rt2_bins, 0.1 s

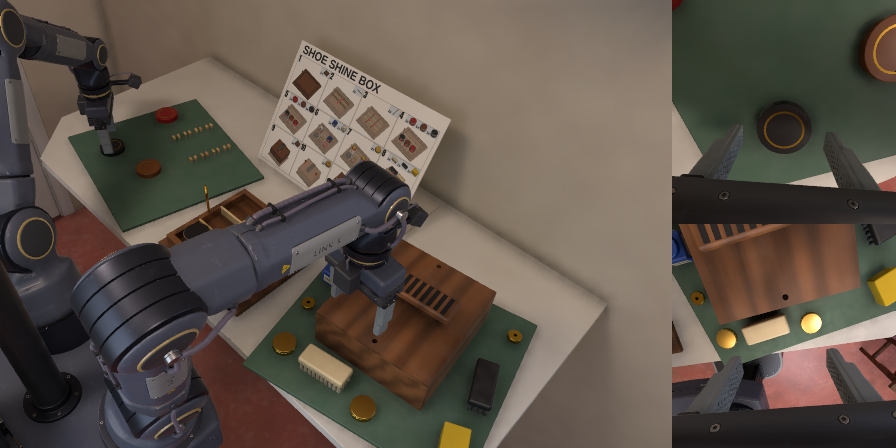R 332 -332 1124, 0 0 -100, -10 -100 0, 80. L 412 500 946, 0 0 -100, -60 -80 0, 78. Base. Camera -108 -627 1825, 55 44 -71, 66 -75 5

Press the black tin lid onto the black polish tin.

0 128 128 128 128 128 128 70 128 127 126 128 128 128 75 128 128 128
